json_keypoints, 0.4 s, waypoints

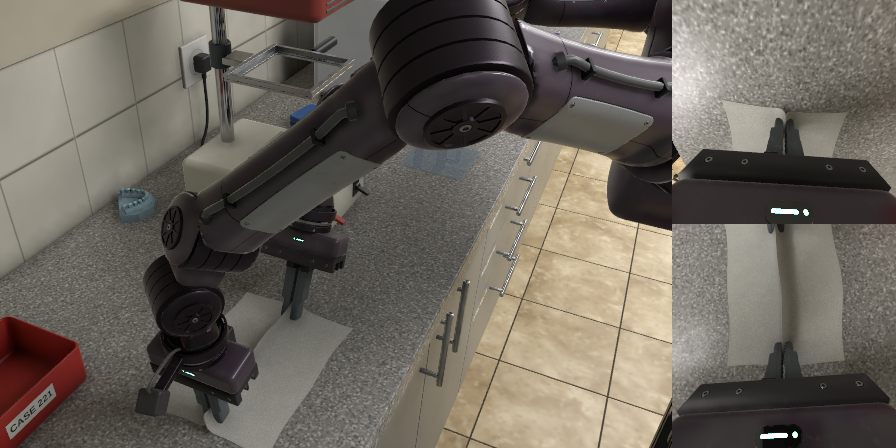R 492 247 17, -1 43 -90, 100 3 0, 3. L 489 441 15, 1 -14 -99, 100 3 1, 3. Camera 144 852 647, 35 -74 -57, -90 -43 2
{"right": {"points": [493.6, 195.4, 125.2, 481.2, 246.5, 16.7, 503.8, 247.1, 16.7]}, "left": {"points": [487.6, 457.9, 133.6, 500.6, 441.4, 15.0, 477.9, 440.8, 14.7]}}

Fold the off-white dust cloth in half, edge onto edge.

{"right": {"points": [502.3, 200.9, 165.6, 491.3, 250.9, 56.6, 511.6, 251.5, 56.7]}, "left": {"points": [497.4, 462.3, 173.7, 508.4, 445.9, 54.8, 487.9, 445.2, 54.8]}}
